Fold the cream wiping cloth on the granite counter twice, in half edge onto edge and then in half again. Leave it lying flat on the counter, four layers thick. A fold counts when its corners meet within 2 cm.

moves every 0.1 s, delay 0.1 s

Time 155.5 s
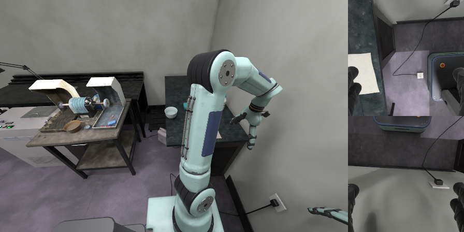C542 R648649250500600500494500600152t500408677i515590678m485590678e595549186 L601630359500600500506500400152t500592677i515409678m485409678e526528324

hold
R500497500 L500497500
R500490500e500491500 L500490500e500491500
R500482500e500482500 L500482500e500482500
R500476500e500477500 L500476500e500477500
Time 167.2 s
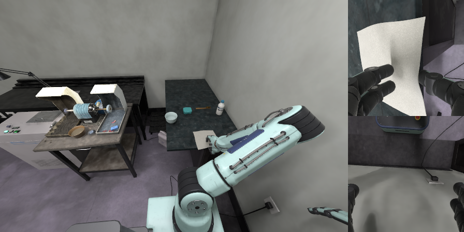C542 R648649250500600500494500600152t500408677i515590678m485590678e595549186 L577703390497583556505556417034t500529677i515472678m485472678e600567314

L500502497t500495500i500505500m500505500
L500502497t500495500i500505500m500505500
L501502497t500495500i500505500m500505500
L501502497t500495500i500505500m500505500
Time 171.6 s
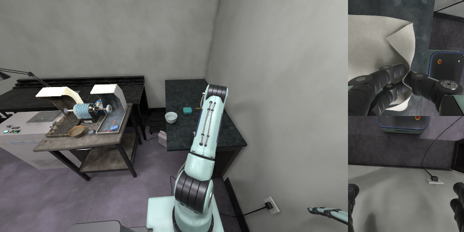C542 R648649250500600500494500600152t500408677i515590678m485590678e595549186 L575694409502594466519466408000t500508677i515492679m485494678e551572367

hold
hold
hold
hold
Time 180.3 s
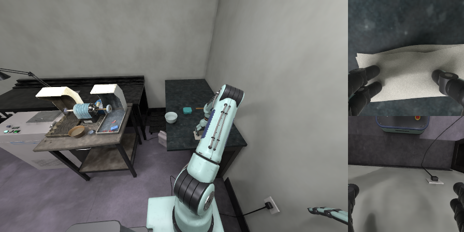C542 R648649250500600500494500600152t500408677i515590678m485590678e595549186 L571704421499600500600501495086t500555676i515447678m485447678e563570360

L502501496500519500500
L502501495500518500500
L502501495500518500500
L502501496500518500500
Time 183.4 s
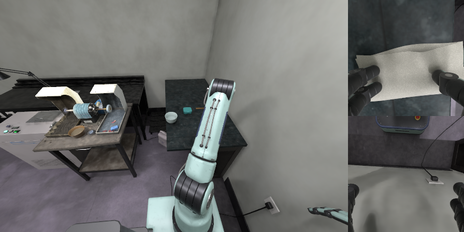C542 R648649250500600500494500600152t500408677i515590678m485590678e595549186 L579700408500600507505507400086t500555676i515447678m485447678e554558356

L504490478508499501500
L502497480507500501500
L501497479507500501500
L502498478508500501500
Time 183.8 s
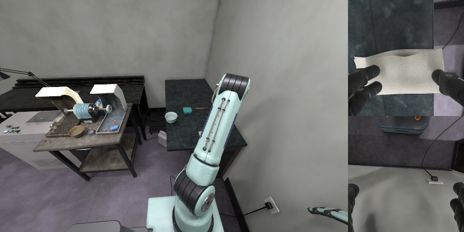C542 R648649250500600500494500600152t500408677i515590678m485590678e595549186 L580696398499598520505520402086t500555676i515447678m485447678e560552346

L502503480508500501500
L501508483508500501500
L501509483508500501500
L501509483509500501500
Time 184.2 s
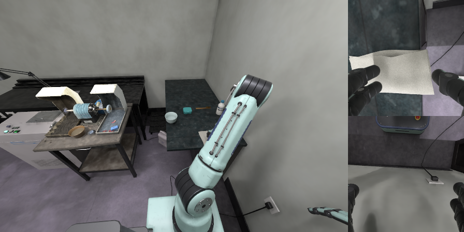C542 R648649250500600500494500600152t500408677i515590678m485590678e595549186 L580699391499595530505530405086t500555676i515447678m485447678e573551335

L501515487510499501500
L501522491511500501500
L500523496512500502500
L499519502513500502500
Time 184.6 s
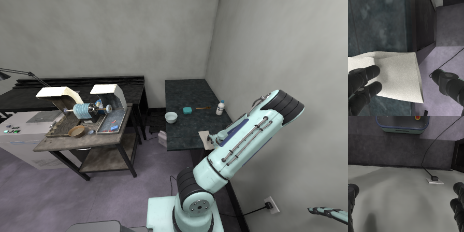C542 R648649250500600500494500600152t500408677i515590678m485590678e595549186 L580707388497590544505544410086t500555676i515447678m485447678e594563322

L499512509511500501500
L499504515508500500500
L499499516505500500500
L498498510
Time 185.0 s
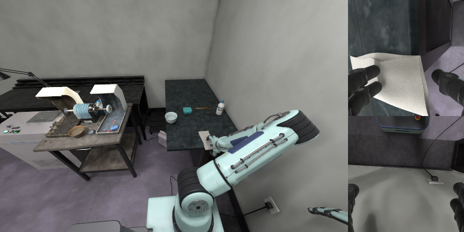C542 R648649250500600500494500600152t500408677i515590678m485590678e595549186 L580709394497583555505555417086t500555676i515447678m485447678e603574316

hold
L500500500501500500500
hold
hold
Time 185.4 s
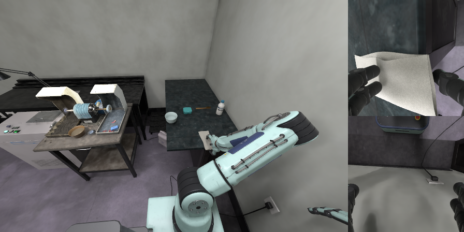C542 R648649250500600500494500600152t500408677i515590678m485590678e595549186 L580709394497583556505556417086t500555676i515447678m485447678e604574316

L501497499t500497500i500503500m500503500
L501493499500501500500t500495500i500505500m500505500
L501492498t500495500i500505500m500505500
L500493497t500495500i500505500m500505500
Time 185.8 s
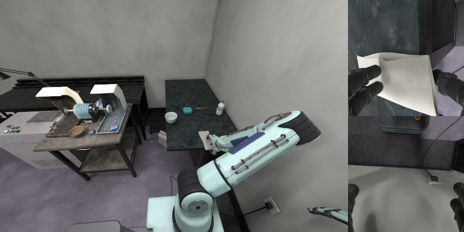C542 R648649250500600500494500600152t500408677i515590678m485590678e595549186 L580706394497583556504556417077t500551676i515451678m485451678e603572315

L500494497t500495500i500505500m500505500
L500494497t500495500i500505500m500505500
L500495497t500495500i500505500m500505500
L500496497t500495500i500505500m500505500
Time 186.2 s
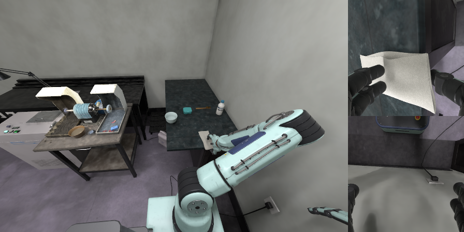C542 R648649250500600500494500600152t500408677i515590678m485590678e595549186 L580704393497583556504556417067t500546676i515456678m485456678e602570313

L500497498t500495500i500505500m500505500
L500497498t500495500i500505500m500505500
L500497498t500495500i500505500m500505500
L500497497t500495500i500505500m500505500
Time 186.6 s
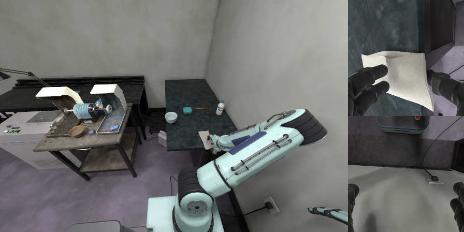C542 R648649250500600500494500600152t500408677i515590678m485590678e595549186 L580703392497583556504556417056t500540676i515462678m485461678e601568312

L500498497t500495500i500505500m500505500
L500499497t500495500i500505500m500505500
L500500497t500495500i500505500m500505500
L501500497t500495500i500505500m500505500
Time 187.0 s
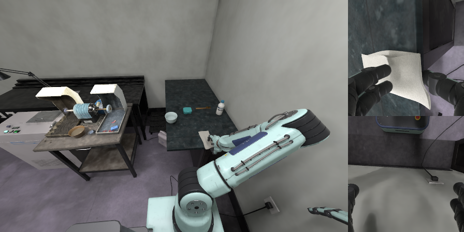C542 R648649250500600500494500600152t500408677i515590678m485590678e595549186 L580703390497583556504556417044t500534676i515467678m485467678e601568311

L501501497t500495500i500505500m500505500
L500501497t500496500i500505500m500505500
L500502497t500496500i500505500m500505500
L500502497t500496500i500505500m500505500
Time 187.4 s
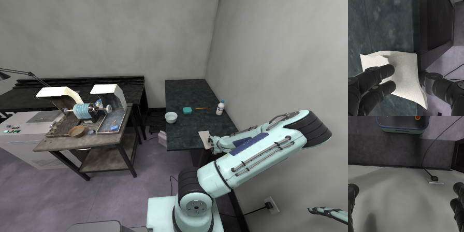C542 R648649250500600500494500600152t500408677i515590678m485590678e595549186 L581703389497583556504556417033t500528676i515473678m485473678e602568310

L500502497t500496500i500505500m500505500
L500502497t500496500i500505500m500505500
L500502497t500496500i500505500m500505500
L500502497t500496500i500505500m500505500
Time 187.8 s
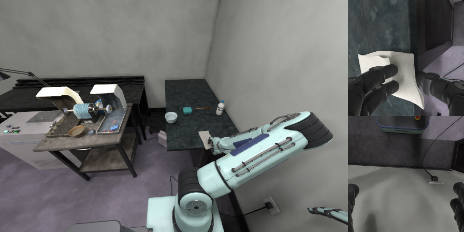C542 R648649250500600500494500600152t500408677i515590678m485590678e595549186 L580704388497583556504556417022t500524676i515479678m485479678e603569309

L500502496t500496500i500505500m500505500
L500502496t500496500i500505500m500505500
L500502497t500496500i500505500m500505500
L500502498t500496500i500505500m500505500
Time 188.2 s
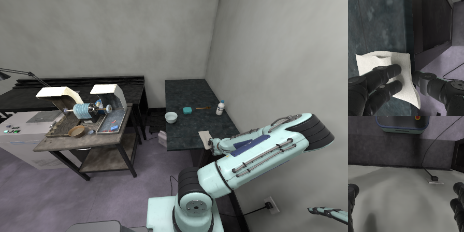C542 R648649250500600500494500600152t500408677i515590678m485590678e595549186 L581705386497583556504556417011t500518676i515485678m485485678e603570308

L500501498t500496500i500505500m500505500
Lt500496500i500505500m500505500
Lt500496500i500505500m500505500
L500499501499500500500t500496500i500506500m500505500
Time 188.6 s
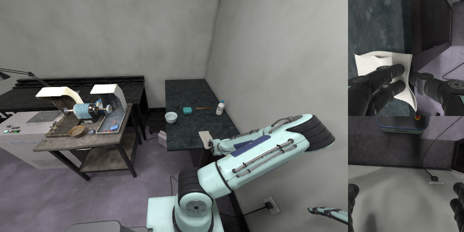C542 R648649250500600500494500600152t500408677i515590678m485590678e595549186 L581705386497583556504556417003t500515677i515489679m485489678e604570308

L500495505494500500500t500495500i500506500m500506500
L499491510490500499500t500494499i500507499m500507499
L497487514488500499500t500497499i500504499m500503499
L497485516487500499500t500493497i500507497m500506497
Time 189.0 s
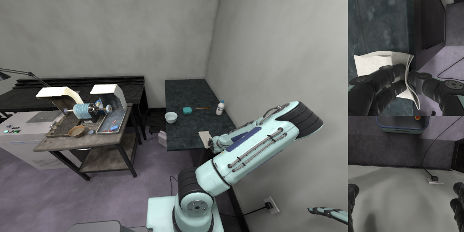C542 R648649250500600500494500600152t500408677i515590678m485590678e595549186 L580702389497589546504546411000t500514678i515492680m485491680e592560320

L498484517487500499500t500490496i500509496m500508496
L497484518488500499500t500489496i500509496m500509496
L497485518489500499500
L497486518489500499500
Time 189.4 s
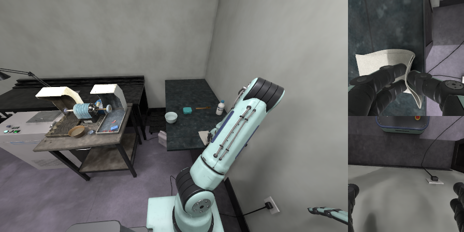C542 R648649250500600500494500600152t500408677i515590678m485590678e595549186 L579696396498595530505530405000t500514677i515493679m485491679e569550337

L497486518489500499500e461496526
L497486519488500499500e472501520
L498487518487500499500e479505519
L498489519486500499500
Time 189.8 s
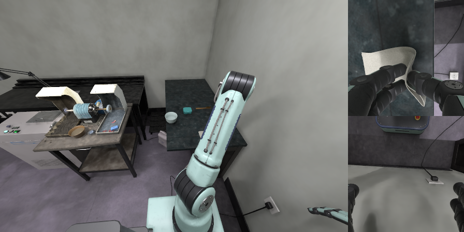C542 R648649250500600500494500600152t500408677i515590678m485590678e595549186 L578690404499599513505513401000t500513677i515493679m485492679e556550346

L498490518486500499500
L499495511491500499500
L500499503497500499500
hold
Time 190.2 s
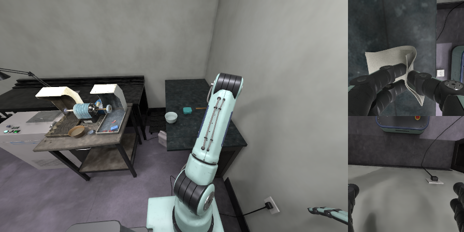C542 R648649250500600500494500600152t500408677i515590678m485590678e595549186 L578688408500600500505500400000t500513677i515493679m485492679e553554352

hold
Lt500491496
hold
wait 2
L498500508495499500500
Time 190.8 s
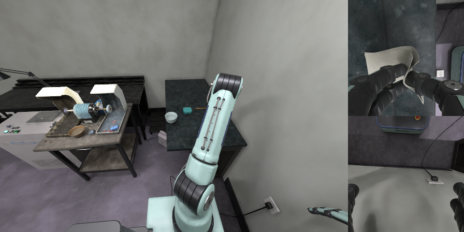C542 R648649250500600500494500600152t500408677i515590678m485590678e595549186 L578688408500600500505500400000t500512677i515494679m485493678e553554352

L497501517490499499500
L495505525488499498500
L494507528488499498500
L494510529488498499500
